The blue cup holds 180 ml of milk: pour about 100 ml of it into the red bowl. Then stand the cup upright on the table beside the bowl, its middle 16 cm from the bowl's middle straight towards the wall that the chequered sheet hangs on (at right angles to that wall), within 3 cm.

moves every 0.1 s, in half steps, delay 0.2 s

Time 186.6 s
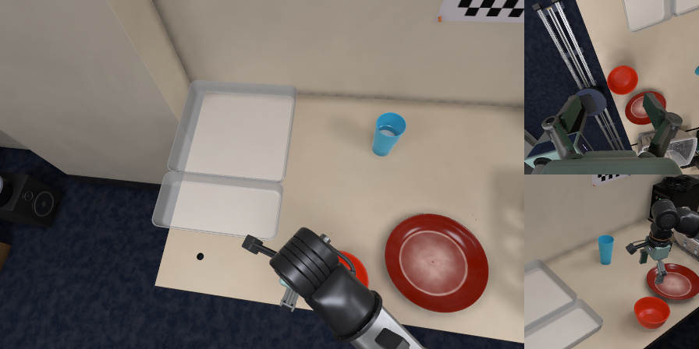C566 R504680274497600508542494590096e518633254

B500443500
B500450500
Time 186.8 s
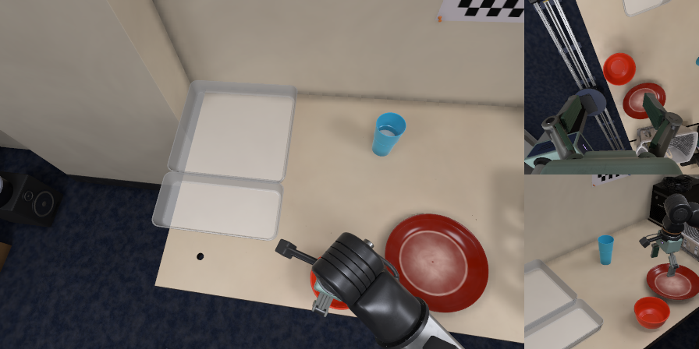C566 R517680272497600508542494590096e532633251

B500458500
B500468500
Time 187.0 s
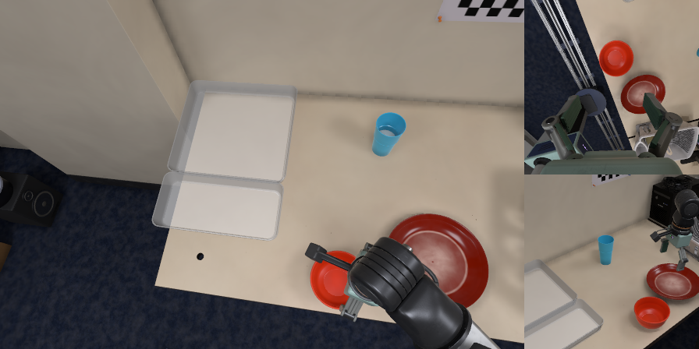C566 R529680270497600508542494590096e544633249

B500478500
B500488500
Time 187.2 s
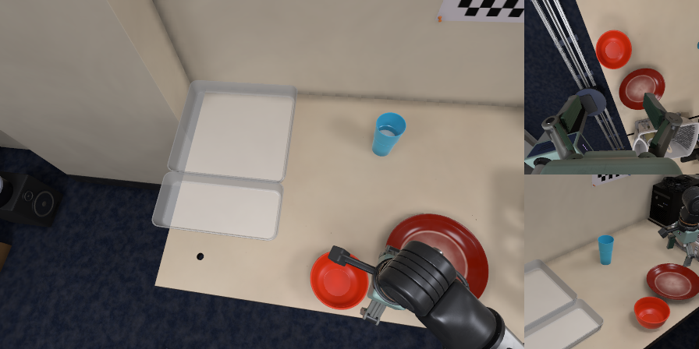C566 R537680268497600508542494590096e553633248

hold
hold
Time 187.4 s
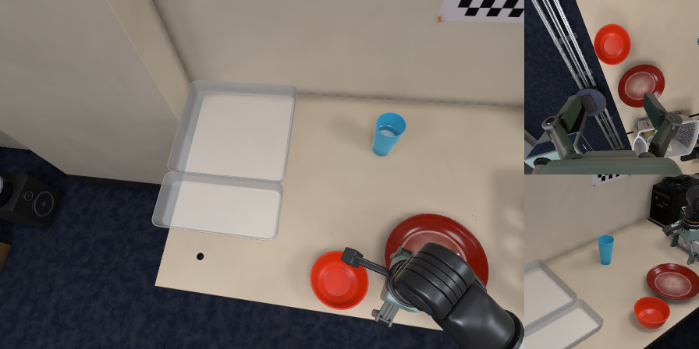C566 R541680268497600508542494590096e558633247

hold
hold
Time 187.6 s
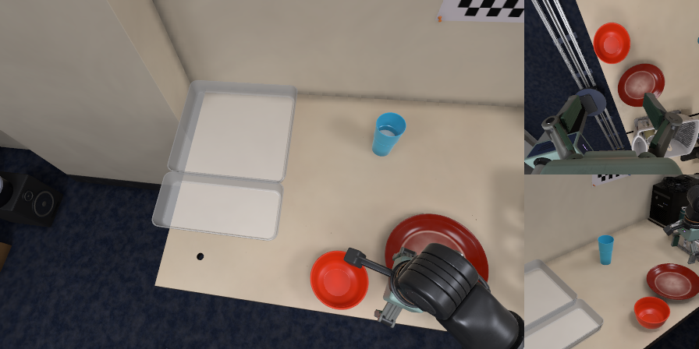C566 R541680268497600508542494590096e560633247

hold
R504504511501500502500
R511510524502502506500
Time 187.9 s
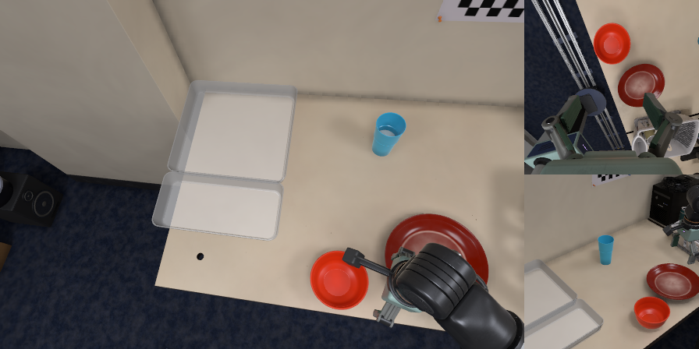C566 R541680268497600508542494590096e559633247

R521518545505504509500
R531528565507506512500
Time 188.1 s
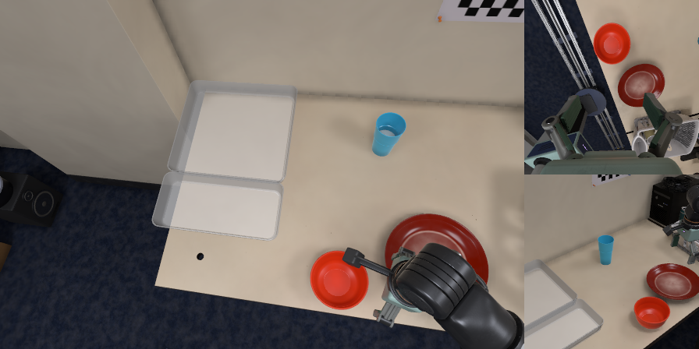C566 R541680268497600508542494590096e559633247

R540534583510508515500
R546540596511508517500
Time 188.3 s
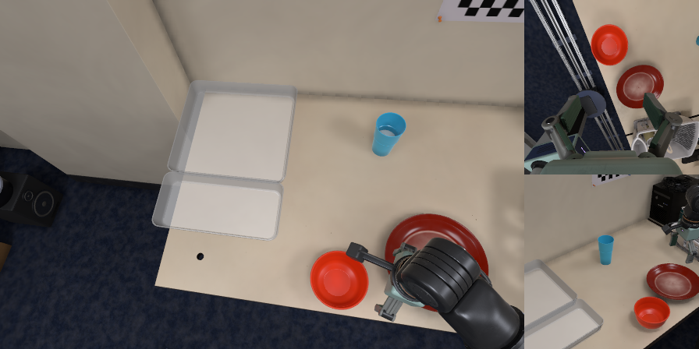C566 R543681271495599509543494590096e562634249

R548540601513510519500
R549542603513508519500
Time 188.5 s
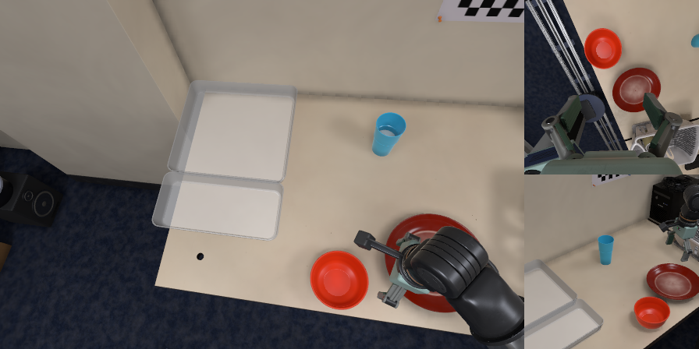C566 R546684278491599511545494589096e566637253

R549542603513510519500
R549544603511508519500
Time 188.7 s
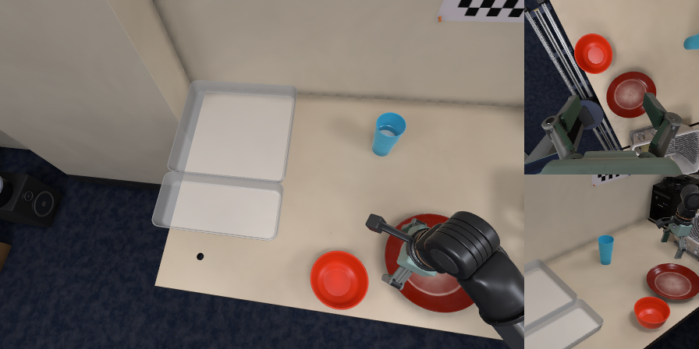C566 R550688286486598515548494588096e572640259

R549544603511510519500
R547544604512510521500
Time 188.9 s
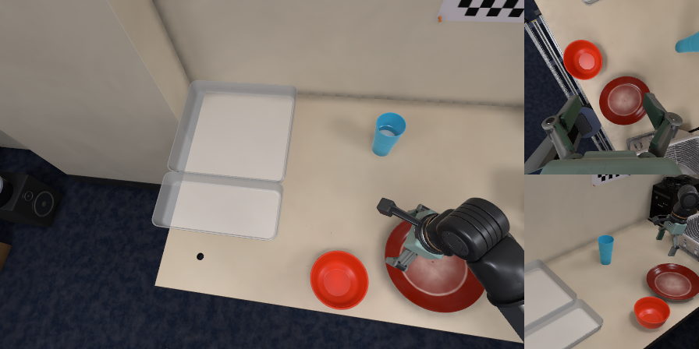C566 R554691295481596519551493586096e578644264

R547542604514510520500
R547542604513510519500
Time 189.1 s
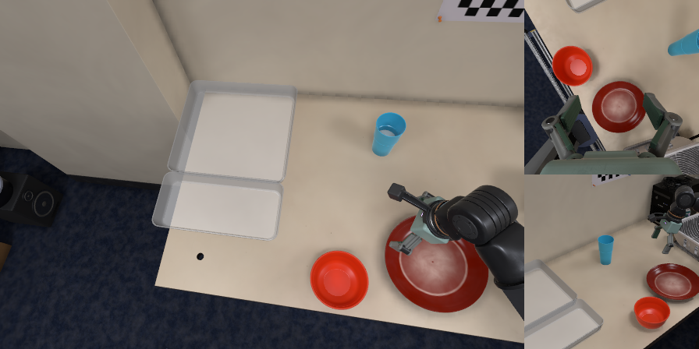C566 R558695304476595522553493584096e584648270

R547544604513510519500
R545544603513510519500
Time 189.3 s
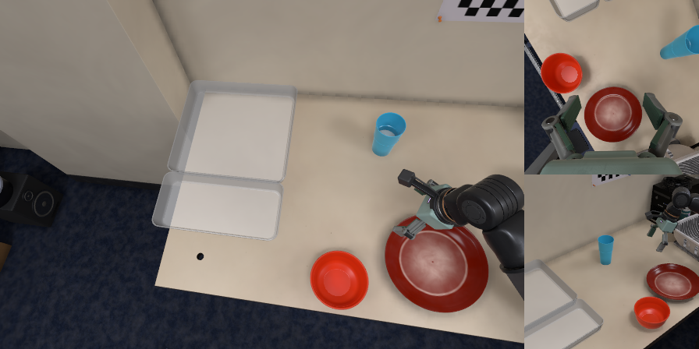C566 R562699312471592526556494583096e590652276

R545546603513508519500
R545546603511508519500
